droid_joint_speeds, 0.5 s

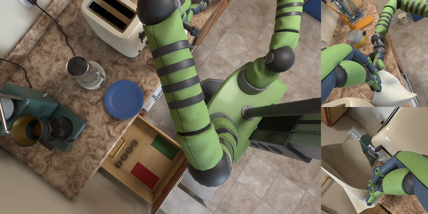R joints -123 -57 -92 121 0 24 10, 476 -4 596, -49 85 -17, 87 50 0, 0, tips 15 34 146, 23 46 144, 7 47 145. L joints 4 14 44 77 -2 80 -44, 483 61 762, -1 5 -100, -16 99 5, 0, tips 16 -46 144, 22 -56 142, 6 -51 145. Torso joints 322. Camera 348 333 1313, 5 -7 -100, -81 -59 0

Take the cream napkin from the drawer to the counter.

[0.21, 0.47, 0.16, -0.02, -0.05, 0.20, 0.09, 1.00, 0.000, 0.000, 0.000, 0.000, 0.000, 0.000, 0.000, 0.000, 0.000, 0.06, -0.26, -0.06, 0.33, 0.04, -0.36, 0.25, 1.00, 0.000, 0.000, 0.000, 0.000, 0.000, 0.000, 0.000, 0.000, 0.000, 0.000]
